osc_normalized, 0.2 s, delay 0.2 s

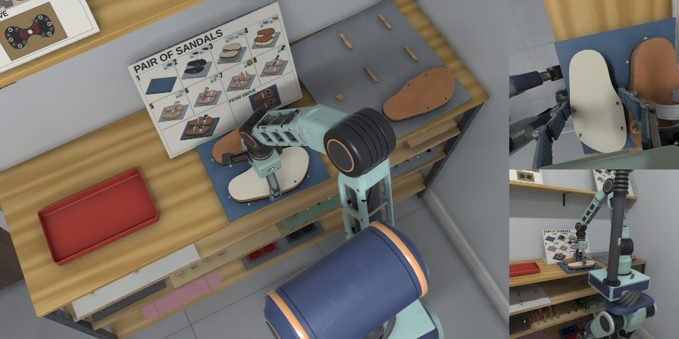R 407 67 50, -1 -1 -100, 100 4 -1, 104. Base. Camera -124 277 1428, 38 -13 -92, -44 -90 -5

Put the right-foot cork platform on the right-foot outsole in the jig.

[0.000, 0.000, -0.010, 0.000, 0.000, 0.000, -0.34, 0.000, 0.000, 0.000]
